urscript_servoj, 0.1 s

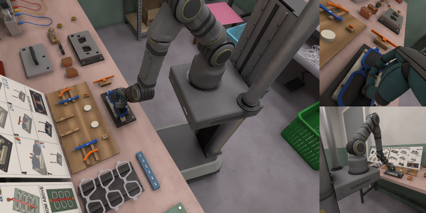R joints -7 34 5 132 89 -40 2, 415 -31 836, 26 5 -96, 17 -98 0, 0, tips 15 31 89, 17 46 92, 6 38 53. Torso joints 587. Base. Camera 461 498 1580, -23 -52 -82, -95 29 9
servoj([-0.1244, 0.5939, 0.0951, 2.3024, 1.5608, -0.7028, 0.0313])
rq_move(255)
set_thumb([0.015, 0.031, 0.089])
set_index([0.017, 0.046, 0.092])
set_middle([0.006, 0.038, 0.053])
set_torso([0.587])
set_base([0.000, 0.000, 0.0000])

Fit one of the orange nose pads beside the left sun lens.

servoj([-0.1239, 0.5945, 0.0951, 2.3011, 1.5614, -0.7026, 0.0296])
rq_move(251)
set_thumb([0.015, 0.029, 0.089])
set_index([0.017, 0.049, 0.092])
set_middle([0.006, 0.038, 0.052])
